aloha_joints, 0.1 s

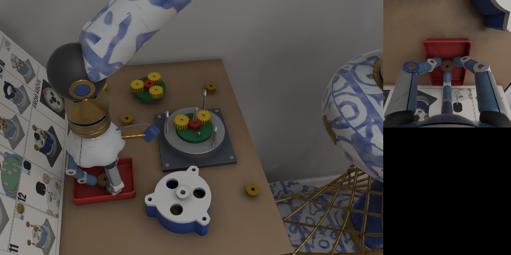R joints 2 63 12 68 -15 51 -48, 645 42 21, 0 -1 -100, 49 87 -1, 28, tips 0 -22 146, 19 11 146, -19 11 146. Torso joints 572. Base. Camera 568 404 565, -14 -64 -75, -99 16 5
[0.041, 1.105, 0.212, 1.180, -0.254, 0.882, -0.840, 0.20, 0.000, -0.022, 0.146, 0.019, 0.011, 0.146, -0.019, 0.011, 0.146, 0.572, 0.000, 0.000, 0.000]

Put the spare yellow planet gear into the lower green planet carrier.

[0.043, 1.083, 0.215, 1.189, -0.252, 0.895, -0.841, 0.20, 0.000, -0.022, 0.146, 0.020, 0.011, 0.146, -0.020, 0.011, 0.146, 0.572, 0.000, 0.000, 0.000]
